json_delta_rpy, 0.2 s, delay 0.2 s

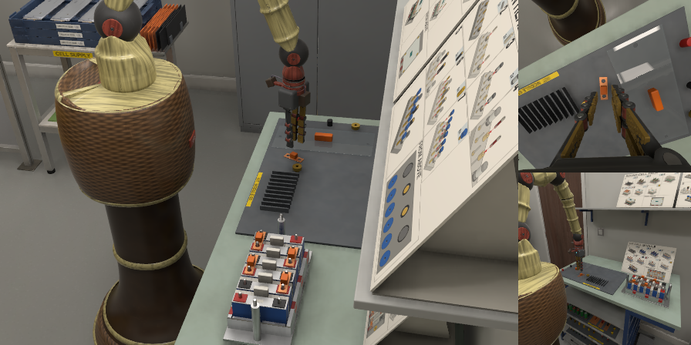R 505 38 79, -1 -1 -100, 44 90 -2, 28. Base. Camera 707 -1544 1136, -16 79 -59, 99 16 -4

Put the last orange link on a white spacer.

{"arm": {"position": {"x": -0.5, "y": 0.2, "z": -0.5}}}
